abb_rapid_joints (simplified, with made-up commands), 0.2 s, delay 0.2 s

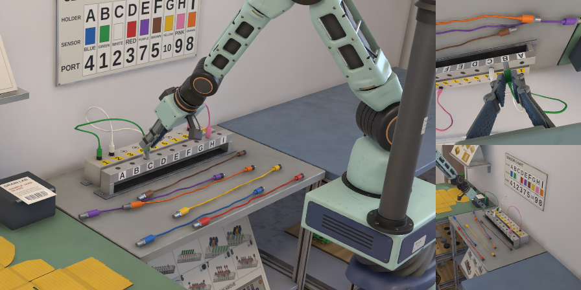R joints -59 32 -40 123 -2 -3 28, 562 162 151, 62 -3 -78, -4 100 -8, 15. Torso joints 352. Base. Camera -614 1305 855, 59 -70 -39, -74 -67 9
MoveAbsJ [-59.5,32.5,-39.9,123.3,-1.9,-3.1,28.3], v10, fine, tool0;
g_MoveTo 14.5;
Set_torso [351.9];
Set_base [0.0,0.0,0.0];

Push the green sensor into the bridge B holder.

MoveAbsJ [-59.5,44.8,-42.1,123.8,4.5,-24.5,32.4], v300, fine, tool0;
g_MoveTo 0.0;
Set_base [-0.1,0.0,0.0];
